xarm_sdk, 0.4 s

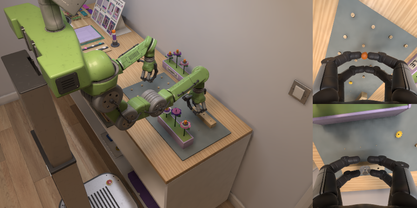R 623 -136 96, 1 1 -100, 11 99 1, 14, tips 19 -17 130, 18 13 129, -18 19 131, -18 -19 130. L 556 214 111, 0 0 -100, 91 40 0, 10, tips 19 12 129, 18 -14 132, -18 -6 130, -18 6 130. Base. Camera -178 -898 1180, 42 59 -69, 82 -57 0
right.set_servo_cartesian([622.8, -135.9, 96.2, 179.6, 0.5, 173.6])
right.set_gripper_position(94)
right.move_thumb(18.6, -16.9, 129.7)
right.move_index(18.4, 13.0, 129.2)
right.move_middle(-18.4, 18.9, 131.3)
right.move_ring(-18.4, -18.6, 130.5)
left.set_servo_cartesian([556.3, 213.8, 111.3, 179.8, -0.1, 113.8])
left.set_gripper_position(67)
left.move_thumb(18.5, 11.8, 129.3)
left.move_index(18.4, -14.2, 131.5)
left.move_middle(-18.4, -5.9, 130.2)
left.move_ring(-18.4, 5.9, 130.3)
base.move(0.0, 0.0, 0.0)

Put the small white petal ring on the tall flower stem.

right.set_servo_cartesian([623.5, -136.3, 156.8, 179.3, 1.1, 175.0])
right.set_gripper_position(95)
right.move_thumb(18.6, -16.9, 129.3)
right.move_index(18.4, 13.3, 129.2)
right.move_middle(-18.4, 14.1, 129.4)
right.move_ring(-18.4, -13.9, 128.6)
left.set_servo_cartesian([556.4, 213.8, 111.3, 179.8, -0.1, 113.8])
left.set_gripper_position(0)
left.move_thumb(18.5, 8.8, 128.3)
left.move_index(18.4, -8.5, 129.3)
left.move_middle(-18.4, -0.5, 127.5)
left.move_ring(-18.4, 0.5, 127.6)
base.move(0.1, 0.1, 0.0)
